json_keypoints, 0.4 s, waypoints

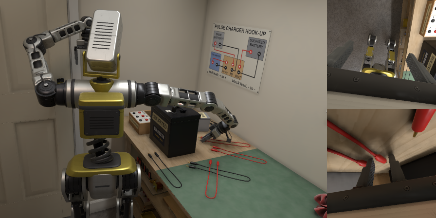R 271 -606 17, 38 58 -72, -83 56 1, 30. L 397 72 442, 0 0 -100, 0 -100 0, 110. Base. Camera -1110 -7 754, 91 -22 -35, -20 -98 7
{"right": {"points": [224.8, -675.7, 102.8, 291.3, -619.7, 16.4, 250.0, -592.0, 16.8]}, "left": {"points": [396.7, 72.2, 561.7, 396.7, 7.2, 441.7, 396.7, 137.2, 441.7]}, "base": [0.0, 0.0, 0.000]}

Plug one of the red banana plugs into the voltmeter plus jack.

{"right": {"points": [225.0, -675.6, 102.6, 279.1, -611.3, 16.3, 262.5, -600.2, 16.5]}, "left": {"points": [396.9, 71.9, 561.6, 396.9, 6.9, 441.6, 396.9, 136.9, 441.6]}}
